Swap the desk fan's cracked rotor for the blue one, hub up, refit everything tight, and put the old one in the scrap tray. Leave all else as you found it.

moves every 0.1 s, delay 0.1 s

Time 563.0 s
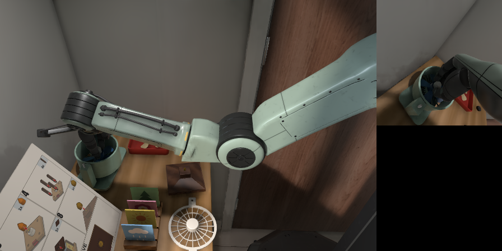C541 R429647393497600499481501598017t519537649i531573650m508573649r487550572e525603355

Ri500503500r500500502
Rt501500500r500499504
Rr500499505
Rr500499504
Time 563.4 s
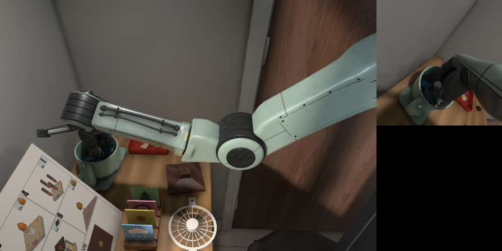C541 R429647393497600499481501598024t519534649i531577650m508578649r487550574e525603355

Rr500499503
hold
hold
R500499500m501500500r500500501
R500497500
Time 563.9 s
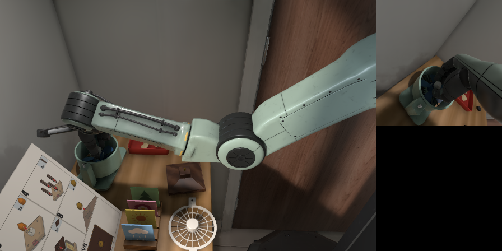C541 R429647393497600499481501598024t519535649i531577650m508578649r487548579e525603355

R501495500500498500500
R501494499500494500500
R500494500500491500500
R500494500500489500500
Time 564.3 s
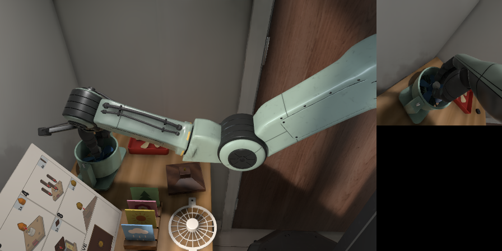C541 R429645392497600498475501597024t519535649i531577650m509578649r487548580e526604355

R500494500500488500500
R500494500500486500500
R500493500500485500500
R500493499500485500500
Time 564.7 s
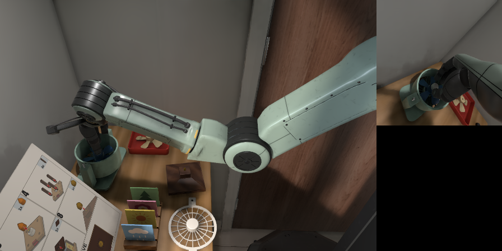C541 R429642393498600498456501590024t519535649i531577650m509578649r487548580e529607357

R499493500500486500500
R500494500500486499500
R500494500500487499500
R500495500500489500500
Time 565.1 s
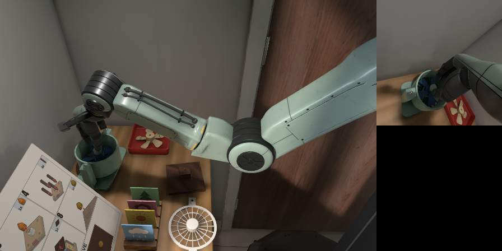C541 R429639392499600498437501578024t519535649i531577650m509578649r487548580e532609358

R500496501500491500500
R500497501500493500500
hold
R500499500500499500500
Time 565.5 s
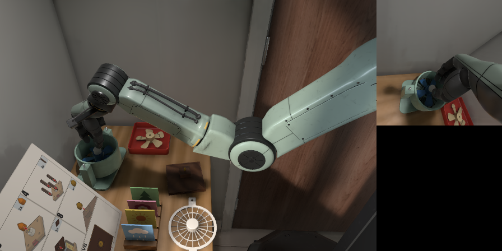C541 R429638393500600498428501569024t519535649i531577650m509578649r487548580e533610360

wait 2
Rt500499500i500503500m500499500
Rt499489502i498514503m499492495
Rt499472503i495530503m498476472
Rt500464500i492538499m499475452
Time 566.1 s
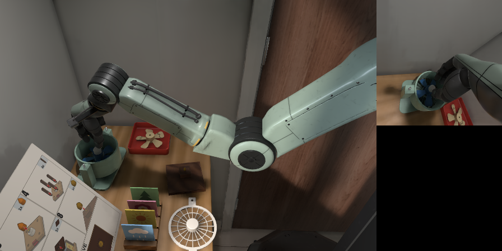C541 R429638393500600498428501569028t519532649i531582651m508575648r487548580e533610360

Rt501465496i494532495m500486455
Rt501478496i493518496m501500472
Rm501501488
Rm501501494
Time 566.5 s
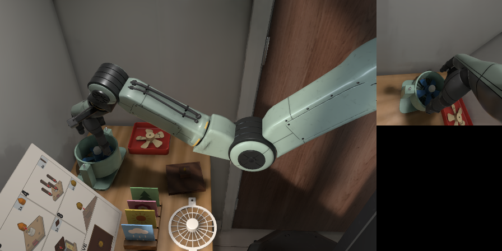C541 R429638393500600498428501569078t519491648i522624649m507552595r487548580e533610360

hold
R500500500500498500500t500507501i500497501m500500499
R500500500500495500500t500511501i500494501
R500500500500493500500t500512501i500492501
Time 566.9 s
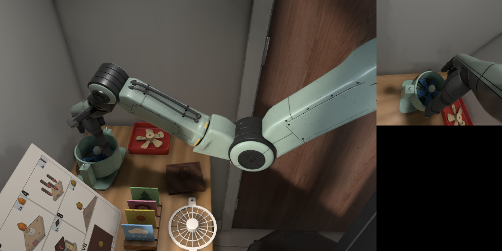C541 R429638393500600498427501568080t520489648i520624649m508553590r487548580e533610360

R501500500500491500500t500510500i500491500
R501500500500490500500t500510500i500495499
R500500501500489500500t500510500
R500500501499487500500t500511500i500496499
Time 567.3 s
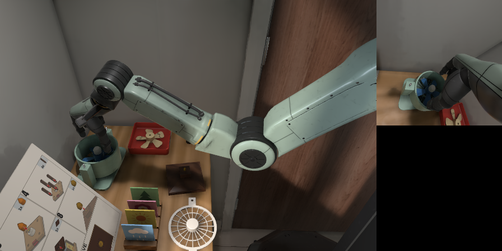C541 R430638393500600499419501558058t520504649i520610651m508553590r487548580e534611362

R500500500499486500500t500511500i500493500
R500500501500486501500t500510500i500490500
R500499500500485501500t500509500i500489500
R500499500499484500500t500508500i500490500
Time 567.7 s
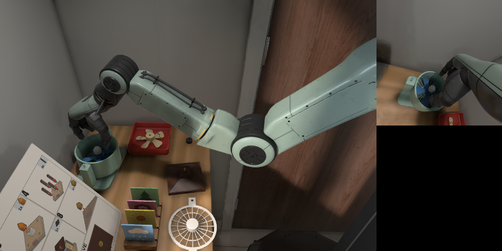C541 R430638393500600499408501540041t520517649i520603650m508553590r487548580e536611364

R500500501499484500500t500508500i500490500
R500500501500483500500t500509500i500490500
R500499501500483500500t500508500i500489500
R500499500499482500500t500503500i500494500
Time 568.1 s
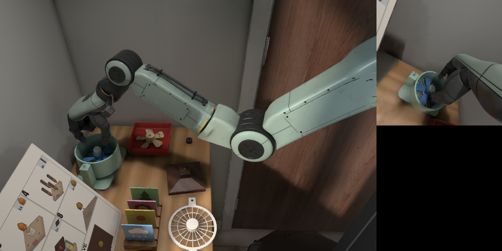C541 R430638393501600499401501515025t520527649i520590650m508552590r487548580e536610368

R500500500499482500500t500502500i500494500
R500500500500483500500t500503499i500495499m500500499r500500499
R500500501500483500500t500501500i500497500m499500500r499500500
R500499501499483500500i500499500m500500501r499500500
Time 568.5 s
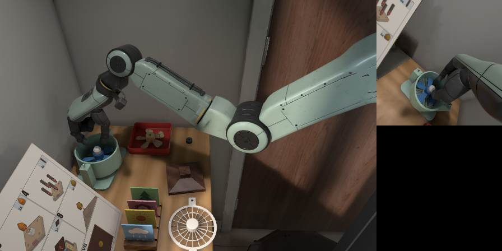C541 R430638394501600499401501487016t520532649i520581650m508552589r487548580e534607373

R500499500499483500500m500500501r500500501
R500500500499483500500r501500500
R500501500500484500500
R500500500500485500500
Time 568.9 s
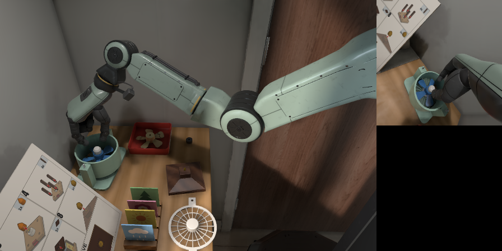C541 R430637394502600499408501461015t520532649i520581650m508552590r487548580e530603377

R500500500499485500500
R500499501499486500500
R500499501500487500500
R500500500500488500500
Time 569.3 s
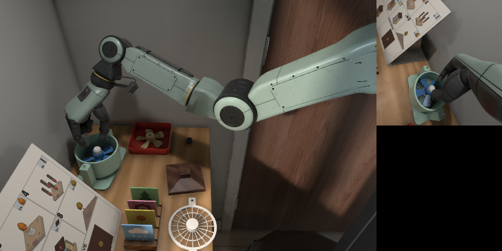C541 R430637394502600499419501441015t520532649i520581650m508552590r487548580e526597381

R500499500500490500500
R500500500500491500500
R500500500500492500500
R501501500500495500500
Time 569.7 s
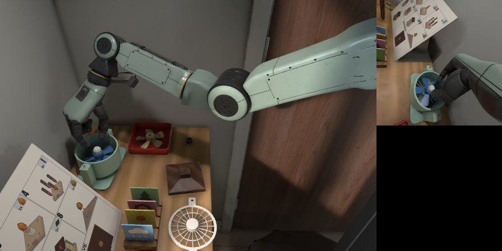C541 R430637395502600499430501428015t520532649i520581650m508552590r487548580e523591383

R501500499500498500500
hold
R500500500
hold
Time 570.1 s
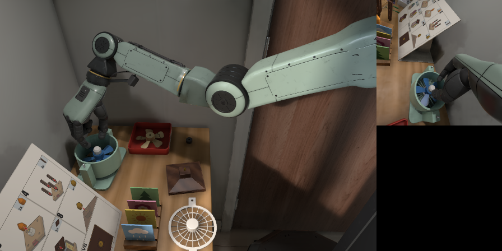C541 R430638394502600499434501425015t520532649i520581650m508552590r487548580e522590384

hold
hold
R500503499
R499507499
R499511500
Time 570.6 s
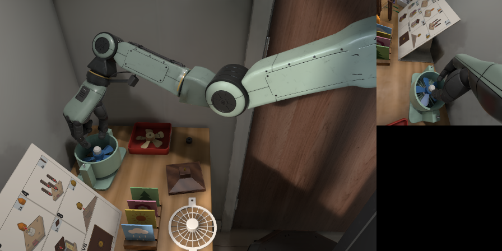C541 R430638395502600499434501425015t520532649i520581650m508552590r487548580e522590384

R500512500
R501513500
R501512500
R501510500
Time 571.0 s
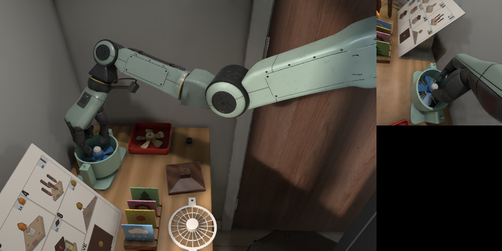C541 R430644394502600499434501425015t520532649i520581650m508552590r487548580e522590383

R500508500
R500505500
hold
hold
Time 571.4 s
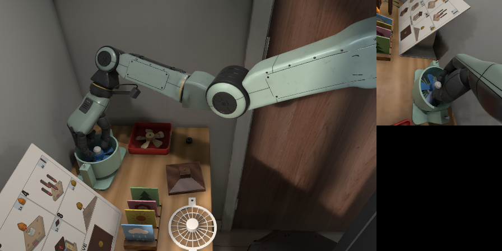C541 R430647395502600499434501425015t520532649i520581650m508552590r487548580e522591383

R499500500t500503500i500497500
Rt500506500i501494500
R499499500i501494500
Rt500505500i501494500
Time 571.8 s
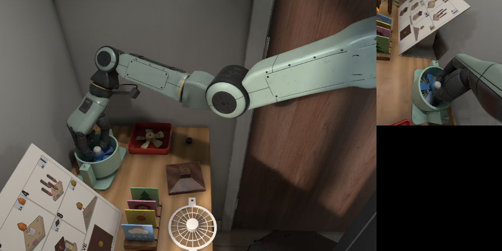C541 R430647395502600499434501425009t520536649i521577650m508552590r487548580e522590383

Rt500501500
Rt500504499i500496499m500500499r500500499
Rt501507498i501493498m500499496r500500496
hold
R500500500t500509498i501492498m500500496r500500496
R500500500500504500500m500500496r500500497
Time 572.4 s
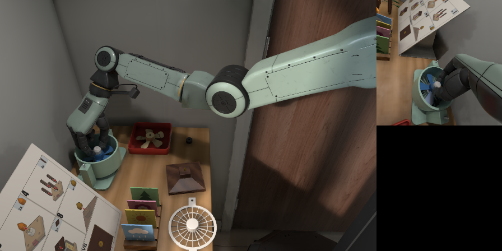C541 R429647395502600499434501425006t520537649i521574651m508552587r487548576e522590383

R500500500500509500500t500508498m500500496r500500497
R500500500501512500500m500500496r500500497
R500500500501514500500
R500500500500515500500t501508498m500500497r499501498
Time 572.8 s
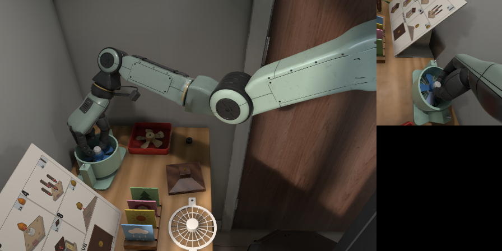C541 R430647394502600499425501433006t519538649i521574651m508552582r487548573e525595382

R500500500500517500500
R500500500500519500500m500501498r500501498
R500500500500520500500
R500500500501521500500m500501499r500502499
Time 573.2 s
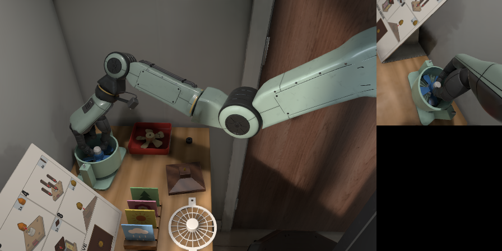C541 R430647394502600499411501455006t519538649i521574651m508552579r486549570e530603378

R500500500501522500500
R500500500500523500500
R500500500500523500500
R500500500500524500500
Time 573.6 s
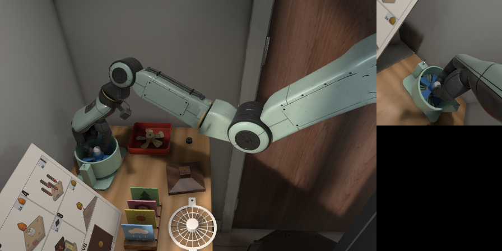C541 R430647394501600498401501488007t519537649i521574651m508553578r486551569e535609372

R500500500501525500500
R500500500501525500500
R500500500500525499500
R499500500500525499500
